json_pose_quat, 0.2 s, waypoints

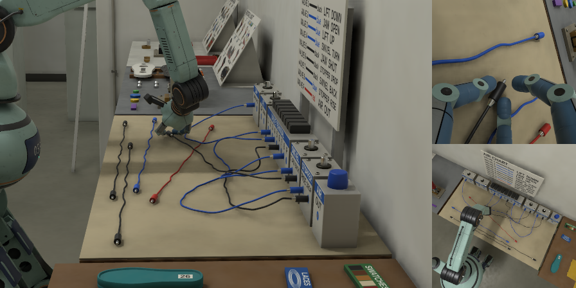R 402 266 807, -22 77 -60, 75 52 40, 22, tips 0 -19 147, 16 10 147, -16 10 146. Base. Camera 401 -1763 1344, 7 96 -28, 100 -6 2
{"arm": {"position": [0.402, 0.266, 0.807], "rotation": [0.276, -0.338, -0.828, -0.353], "gripper": 0.022, "thumb": [0.000, -0.019, 0.147], "index": [0.016, 0.010, 0.147], "middle": [-0.016, 0.010, 0.146]}, "base": [0.000, 0.000, 0.000]}

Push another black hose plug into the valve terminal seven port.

{"arm": {"position": [0.400, 0.265, 0.807], "rotation": [0.288, -0.334, -0.819, -0.367], "thumb": [0.000, -0.018, 0.147], "index": [0.016, 0.009, 0.147], "middle": [-0.017, 0.009, 0.147]}}
